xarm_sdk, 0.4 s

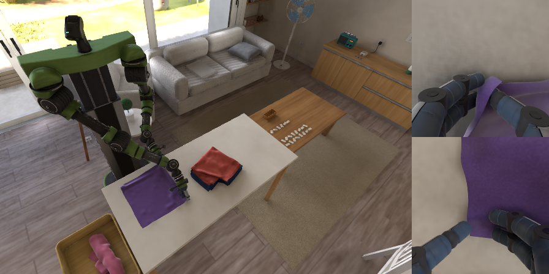R 664 154 803, 37 -3 -93, -93 3 -37, 21, tips 0 -19 145, 12 18 147, -12 19 147. L 355 167 803, 47 4 -88, 88 7 47, 0, tips 0 7 146, 12 -4 148, -12 -3 147. Base. Camera 1217 -205 2140, -49 45 -75, 62 78 5
right.set_servo_cartesian([664.4, 154.0, 803.3, -158.2, -1.2, -92.3])
right.set_gripper_position(139)
right.move_thumb(0.0, -19.2, 145.2)
right.move_index(11.5, 18.2, 146.5)
right.move_middle(-11.5, 18.9, 146.8)
left.set_servo_cartesian([354.9, 167.1, 802.9, 152.1, 0.0, 94.9])
left.set_gripper_position(0)
left.move_thumb(0.0, 6.6, 146.1)
left.move_index(11.5, -3.7, 148.1)
left.move_middle(-11.5, -3.0, 147.0)
base.move(0.0, 0.0, 0.0)

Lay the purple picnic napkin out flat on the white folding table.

right.set_servo_cartesian([664.6, 152.7, 801.1, -158.1, -1.4, -92.4])
right.set_gripper_position(150)
right.move_thumb(0.0, -20.1, 145.0)
right.move_index(11.5, 18.5, 146.1)
right.move_middle(-11.5, 21.6, 148.2)
left.set_servo_cartesian([352.4, 167.2, 803.5, 157.1, 0.0, 95.6])
left.move_thumb(0.0, -6.5, 138.7)
left.move_index(11.5, 7.3, 141.6)
left.move_middle(-11.5, 5.5, 142.0)
base.move(0.1, -0.2, 0.0)
